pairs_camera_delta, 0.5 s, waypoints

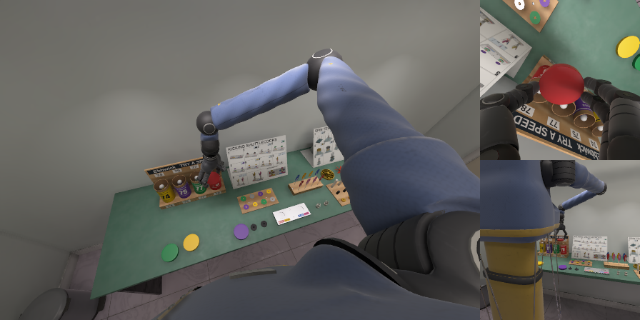R -152 91 870, -11 60 79, -60 60 -53, 78, tips 0 -49 176, 15 52 178, -15 51 178. Base. Camera 971, 0 -66 -75

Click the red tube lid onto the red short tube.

position x=-10 y=-56 z=+53 rotation rx=+0.3 ry=+0.0 rz=+0.1 grip=-15 thumb thumb_x=+0 thumb_y=+14 thumb_z=-2 index index_x=+0 index_y=-12 index_z=-1 middle middle_x=+0 middle_y=-11 middle_z=-1 | base forward=+0 left=+0 turn_left=+0.0
